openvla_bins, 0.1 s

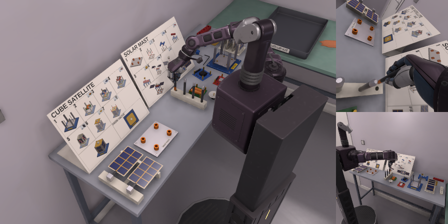R 36 -158 1529, 0 70 72, -91 30 -29, 4, tips 13 31 105, 20 50 105, 6 45 106, -8 33 52, -17 33 47. Base. Camera 1099, 0 -70 -71

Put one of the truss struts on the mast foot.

121 139 114 128 133 131 0 128 129 127 128 128 127 128 128 128 128 128 128 128 128 128 128 128 128
